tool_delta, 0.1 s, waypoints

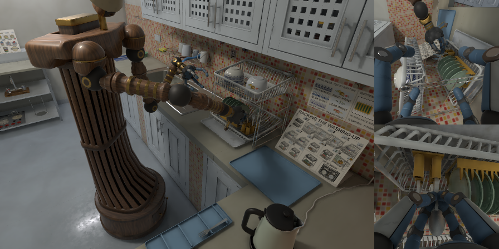R 388 832 1370, 62 56 55, -19 -56 80, 4, tips 0 -9 179, 10 2 180, 2 15 180, -14 -2 179. L 90 659 1616, 62 32 -72, -72 59 -36, 130, tips 0 75 179, 74 0 179, 0 -75 179, -74 0 179. Base. Camera 980, 0 54 84, 100 0 0

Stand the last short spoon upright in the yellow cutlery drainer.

R499504490509490509496t500515491i477498485m498477486r522503487 L501500500500501501501t500500500i501500500m500500500r499500500 B500500500
